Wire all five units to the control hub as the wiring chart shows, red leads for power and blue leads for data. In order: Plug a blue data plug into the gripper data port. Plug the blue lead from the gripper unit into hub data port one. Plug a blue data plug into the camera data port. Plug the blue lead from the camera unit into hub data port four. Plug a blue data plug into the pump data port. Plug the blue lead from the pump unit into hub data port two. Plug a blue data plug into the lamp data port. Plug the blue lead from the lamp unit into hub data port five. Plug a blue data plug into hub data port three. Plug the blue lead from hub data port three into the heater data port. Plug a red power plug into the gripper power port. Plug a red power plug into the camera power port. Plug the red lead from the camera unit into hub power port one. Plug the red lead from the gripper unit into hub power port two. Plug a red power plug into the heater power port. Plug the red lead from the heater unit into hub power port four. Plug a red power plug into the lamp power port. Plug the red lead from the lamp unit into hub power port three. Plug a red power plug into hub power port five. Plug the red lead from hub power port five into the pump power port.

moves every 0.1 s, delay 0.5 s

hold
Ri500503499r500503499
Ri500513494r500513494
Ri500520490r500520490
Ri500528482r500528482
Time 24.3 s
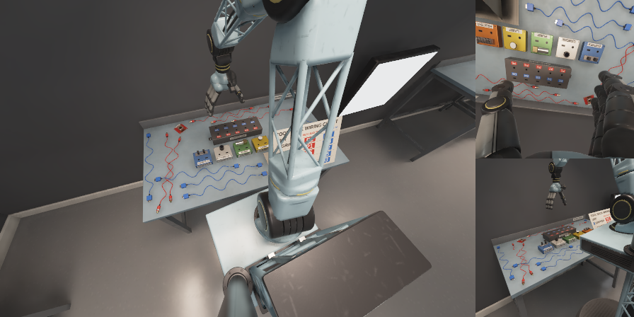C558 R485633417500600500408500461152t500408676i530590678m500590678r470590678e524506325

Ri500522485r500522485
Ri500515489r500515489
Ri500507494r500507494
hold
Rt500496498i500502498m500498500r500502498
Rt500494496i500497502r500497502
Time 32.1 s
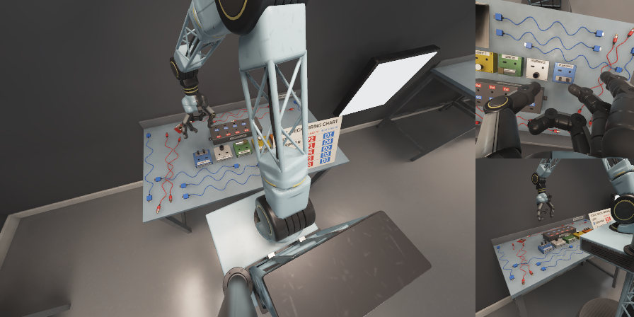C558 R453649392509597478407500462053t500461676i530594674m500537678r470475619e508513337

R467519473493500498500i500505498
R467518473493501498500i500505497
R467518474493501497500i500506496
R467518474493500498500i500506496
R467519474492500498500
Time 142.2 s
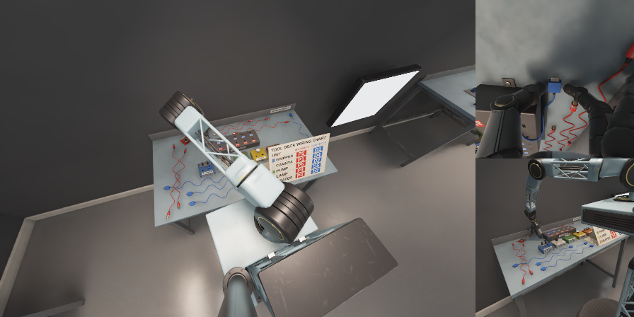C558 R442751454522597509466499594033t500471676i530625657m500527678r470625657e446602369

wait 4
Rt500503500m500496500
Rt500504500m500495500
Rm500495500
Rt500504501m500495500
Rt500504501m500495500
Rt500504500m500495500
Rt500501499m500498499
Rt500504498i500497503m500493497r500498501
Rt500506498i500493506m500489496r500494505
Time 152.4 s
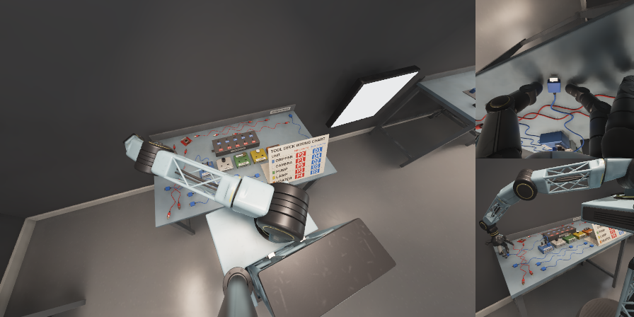C558 R361753397524597497516499599043t500465676i530622659m500531678r470625657e420628333

R505487499502500514500
R504486499502500514500
R504486499502500514500
R504487499502500514500
R505487499501501514500
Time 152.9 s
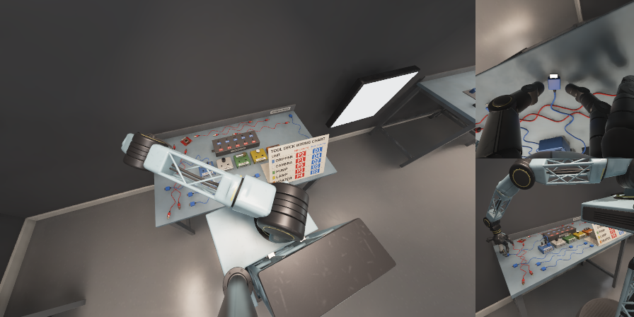C558 R362750397511599499516499599040t500468676i530622659m500531678r470625657e420612331

R505488499501500513500
R504489499501500512500
R503492499501500510500
R502494500500500506500
R501497500500500503500
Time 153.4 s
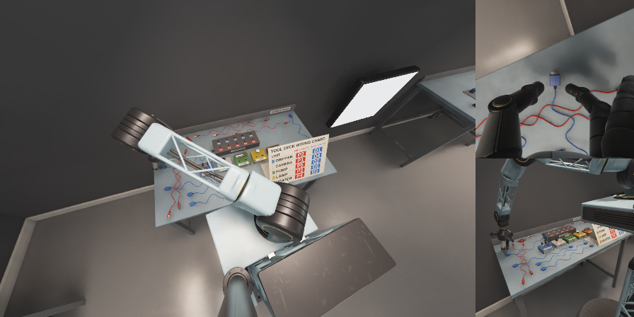C558 R363743396485599503515499599040t500468676i530622659m500531678r470625657e426590336

hold
hold
Rt500505500r500496503
Rt500504500r500496504
Rt500504500r500496504
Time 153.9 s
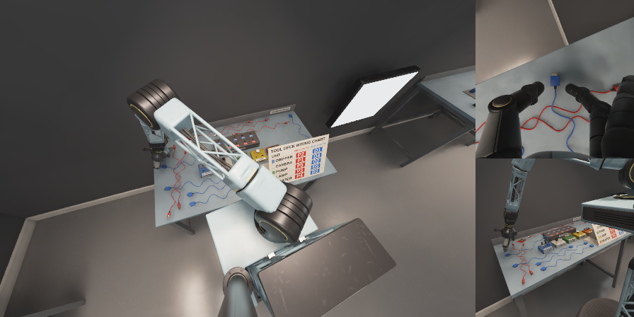C558 R365738395467594506516500599040t500468676i530622659m500531678r470625657e439578350

Rt500505500r500495504
hold
Rr500495504
Rr500495503
Rr500495503
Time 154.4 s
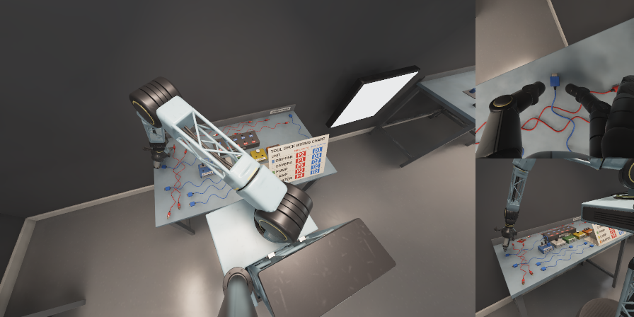C558 R365738396466594506516500599037t500470676i530622659m500531678r470622659e440578351

Rr500495503
Rr500495503
Rr500495503
Rr500495503
Rr500495503
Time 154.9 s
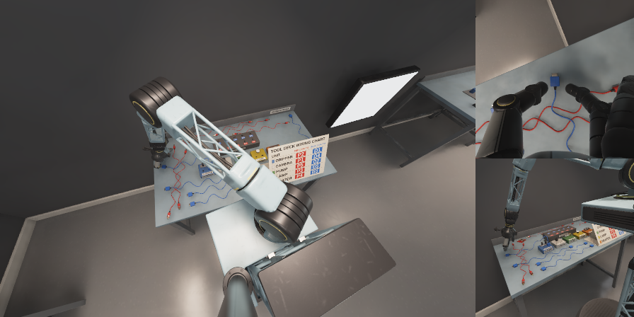C558 R365738395466594506516500599033t500475676i530622659m500531678r470617664e440578351

R500500500500500501500r500495503
R500500500500500503500r500495503
R501501500500499504500r500495503
R502501501500499505500r500495503
R501502500500499506500r500495503
R501502500500499506500r500495503
R502502500499499507500r500495502
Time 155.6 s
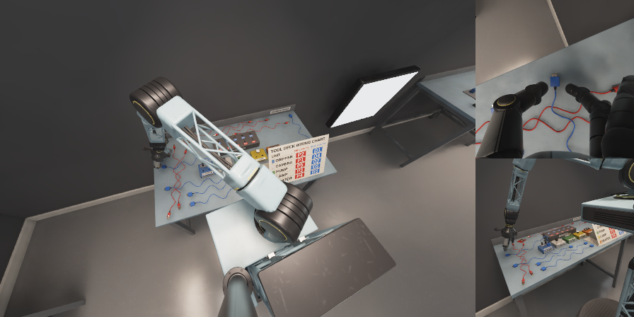C558 R365738396466594506516500599033t500475676i530622659m500531678r470605671e441578352

R501501500500499507500r500495502
R501501501500499507500r500495502
R501501500500499507500i500503497r500495502
R501502501500499507500r500495502
R501502500499499507500r500495502
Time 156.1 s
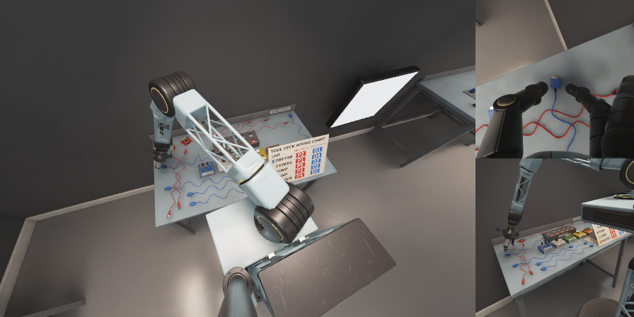C558 R365739395458590506514500599032t500475676i530622659m500531678r470598675e451579364

R501502500499499507500r500495502
R501502500500499507500r500495502
R501502500500499507500r500495502
R500501501500499507500r500495502
R501502500500499507500r500495502
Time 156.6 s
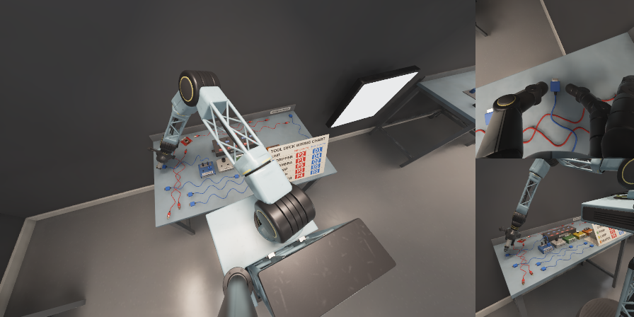C558 R365740396448585506513501599032t500475676i530622659m500531678r470591678e468587382

R501503500500499507500r500494502
R501503500500499507500r500494502
R501502501500499508500r500494502e536538516
R501502500500499508500r500494501
R501502501500500507500r500494501
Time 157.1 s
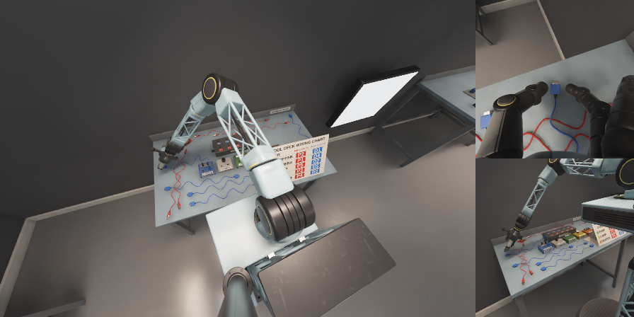C558 R365741396439579505511502599032t500475676i530622659m500531678r470584681e484599394

R500501500500500506500r500494501
R500502499500499506500r500494501
R501502500500499505500r500494501
R501501501500500504500r500494501
Rr500494501
